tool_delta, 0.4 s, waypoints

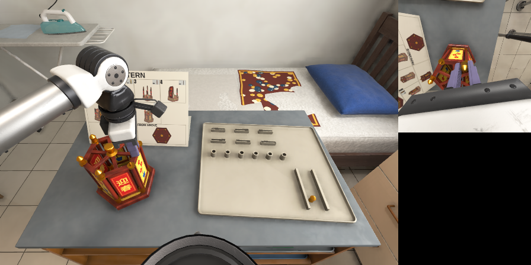R -167 397 313, 0 100 1, 23 1 -97, 17. Base. Head 0 47. Camera 646, 0 73 68, 100 0 0

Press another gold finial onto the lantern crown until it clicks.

R475498530500499500483
